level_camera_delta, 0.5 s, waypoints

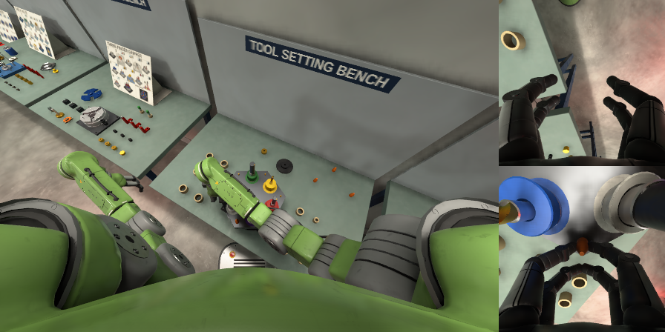R -143 766 280, 0 100 0, 0 0 -100, 11, tips 18 -13 146, 18 15 145, -18 5 142, -18 -5 142. L -533 704 261, 0 100 0, -71 0 -71, 71, tips 18 43 146, 18 -43 147, -18 -43 147, -18 43 147. Base. Head 0 60. Camera 865, 0 87 50, 100 0 0

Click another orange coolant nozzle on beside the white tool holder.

R501508500500500500489t499522489i502467482m500476485r500522486 L500500500500500500501i500500500m500500500r500500500 B500500500
